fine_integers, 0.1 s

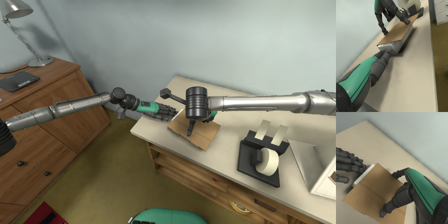R 474 -76 62, -2 1 -100, 87 -49 -2, 96, tips 15 -12 123, 23 105 124, 6 107 125, -10 40 66, -22 40 59. L 529 94 -23, -5 -25 -97, -24 94 -23, 30, tips 56 -104 74, 27 -143 97, 4 -153 102, -18 -145 98, -39 -120 88. Base. Camera 174 7 455, 67 6 -74, 8 -100 -1
47374,-7576,6175,-26988,-15787,157,9600,1525,-1203,12276,2349,10546,12440,619,10659,12493,-1013,4021,6592,-2179,3960,5917,52860,9392,-2349,3587,-30181,3713,2959,5594,-10360,7417,2651,-14342,9660,424,-15296,10217,-1795,-14491,9781,-3945,-12043,8841,0,0,0

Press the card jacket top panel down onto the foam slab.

47079,-7402,5724,-26866,-15766,307,9542,1485,-1188,12310,2352,10542,12443,633,10319,12596,-1016,4014,6536,-2185,3970,5866,52634,9161,-2434,3581,-30166,3707,2956,5590,-10357,7424,2647,-14338,9637,442,-15261,10240,-1797,-14487,9787,-3941,-12260,8523,-11,0,-1
